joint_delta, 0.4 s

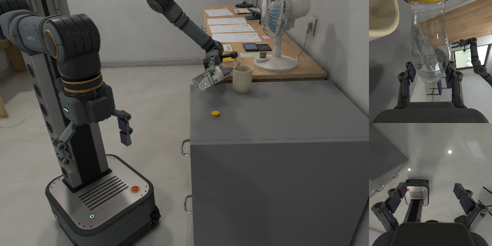R joints 49 0 47 0 -96 0, 641 -216 193, 0 0 -100, 0 -100 0, 106. L joints -1 39 31 138 -88 -59, 381 419 92, 65 -75 -16, -11 -29 95, 57. Torso joints 778. Camera 1086 -399 536, -63 58 -52, 69 72 -4

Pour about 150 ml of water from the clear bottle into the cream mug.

R500500499501500500501 L500500500500500501491
